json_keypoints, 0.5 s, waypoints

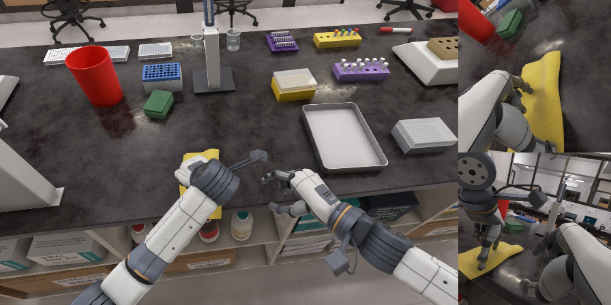R 357 -130 81, 40 57 -71, 80 15 58, 26, tips 15 18 124, 15 75 125, 6 43 74, -10 40 66, -22 39 60. L 427 10 15, 1 -1 -100, -92 -39 0, 58, tips 17 3 124, 15 -96 125, 6 -43 74, -10 -40 66, -21 -39 60. Camera 113 -10 564, 60 -8 -80, -13 -99 0
{"right": {"points": [309.0, -199.2, 166.5, 338.7, -133.9, 67.6, 375.6, -126.8, 94.0], "thumb": [15.1, 18.2, 123.9], "index": [15.4, 75.2, 125.1], "middle": [6.2, 43.3, 74.4], "ring": [-10.2, 40.3, 66.3], "little": [-21.6, 39.4, 59.6]}, "left": {"points": [425.9, 11.3, 135.0, 391.1, -5.3, 14.8, 462.9, 25.4, 15.2], "thumb": [16.5, 3.3, 123.7], "index": [15.0, -96.4, 125.1], "middle": [6.3, -43.4, 74.5], "ring": [-9.8, -40.1, 65.7], "little": [-21.5, -39.0, 59.6]}}

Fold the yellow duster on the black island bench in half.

{"right": {"points": [309.2, -199.1, 166.4, 338.8, -133.7, 67.5, 375.9, -126.6, 94.0], "thumb": [15.2, 18.1, 123.9], "index": [15.4, 75.2, 125.0], "middle": [6.1, 43.5, 73.8], "ring": [-10.4, 40.2, 65.6], "little": [-20.9, 39.5, 59.1]}, "left": {"points": [424.0, 18.0, 133.1, 391.6, -0.5, 12.7, 459.5, 35.6, 13.5], "thumb": [15.7, 2.0, 124.7], "index": [15.0, -95.9, 125.7], "middle": [6.3, -43.4, 74.6], "ring": [-9.8, -40.0, 65.7], "little": [-21.3, -39.4, 59.8]}}
